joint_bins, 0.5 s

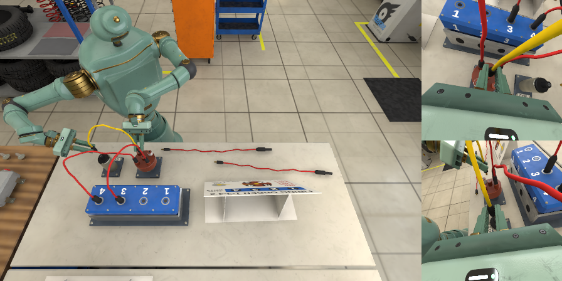R joints 119 124 -99 132 142 -65 -27, 346 -377 207, 61 61 -52, 71 -71 0, 15. L joints 104 -9 -89 87 78 -74 81, 483 -229 192, 50 -51 -71, -71 -71 1, 15. Torso joints 291. Base. Camera 1018 -320 957, -37 38 -84, 71 71 1

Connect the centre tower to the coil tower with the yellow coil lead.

128 127 126 128 127 130 127 0 127 127 127 127 127 129 128 0 128 128 128 128
